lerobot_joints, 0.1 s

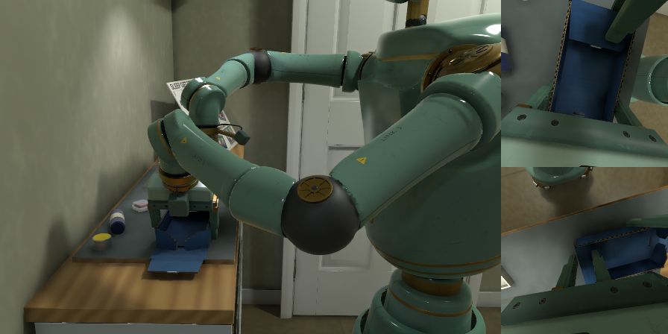R joints 106 14 -105 87 -107 84 -131, 514 -6 54, 0 11 -99, 3 99 11, 28. L joints 69 30 -59 91 108 -105 -7, 536 102 25, -1 -34 -94, -100 3 0, 95. Torso joints 252. Base. Camera 425 818 349, -1 -96 -26, -100 1 1
{"right_j1.pos": 105.5, "right_j2.pos": 13.6, "right_j3.pos": -104.5, "right_j4.pos": 86.9, "right_j5.pos": -107.3, "right_j6.pos": 83.8, "right_j7.pos": -130.7, "right_grip.pos": 26, "left_j1.pos": 69.2, "left_j2.pos": 30.1, "left_j3.pos": -59.2, "left_j4.pos": 91.4, "left_j5.pos": 108.4, "left_j6.pos": -105.4, "left_j7.pos": -6.6, "left_grip.pos": 86, "t1.pos": 252.0, "forward.pos": 0.0, "left.pos": 0.0, "turn_left.pos": 0.0}

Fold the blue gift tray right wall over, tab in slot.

{"right_j1.pos": 105.5, "right_j2.pos": 13.4, "right_j3.pos": -104.9, "right_j4.pos": 87.0, "right_j5.pos": -107.8, "right_j6.pos": 83.7, "right_j7.pos": -130.3, "right_grip.pos": 26, "left_j1.pos": 68.7, "left_j2.pos": 30.0, "left_j3.pos": -59.3, "left_j4.pos": 91.2, "left_j5.pos": 107.7, "left_j6.pos": -105.0, "left_j7.pos": -7.0, "left_grip.pos": 81, "t1.pos": 251.5, "forward.pos": 0.0, "left.pos": 0.2, "turn_left.pos": 0.0}
